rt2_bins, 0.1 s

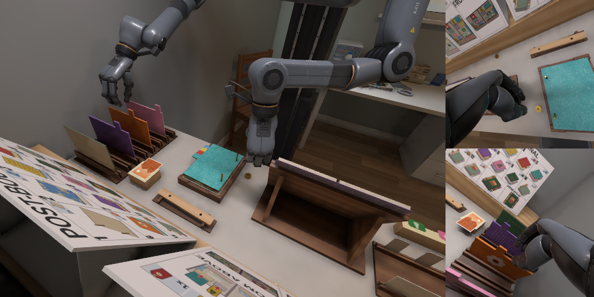R 566 -351 189, 7 1 -100, 98 16 7, 18, tips 16 30 124, 25 64 124, 6 64 125, -13 40 67. L 447 96 140, -39 -20 -90, -71 -55 43, 10, tips 17 -33 124, 25 -60 124, 6 -61 125, -14 -61 121. Base. Camera 861 274 513, -64 -43 -64, -61 79 8

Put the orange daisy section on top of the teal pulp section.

0 128 128 121 128 128 128 207 128 128 128 128 128 128 128 128 128 128 128 128 128 128 128 128 128 128 227 128 128 128 128 128 128 128 128 128 128 128 128 128 128 128
